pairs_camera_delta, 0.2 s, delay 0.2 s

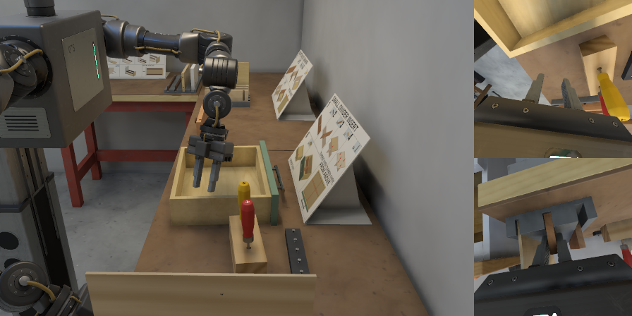R -193 330 705, 79 57 25, 2 -42 91, 15. L -84 69 1023, -17 98 13, 85 22 -47, 36. Base. Camera 1469, 0 -91 -42

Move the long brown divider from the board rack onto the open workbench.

R: position x=-2 y=-6 z=-2 rotation rx=+0.0 ry=+0.0 rz=+0.0 grip=-15 | L: position x=+0 y=+0 z=+0 | base forward=+0 left=+0 turn_left=+0.0
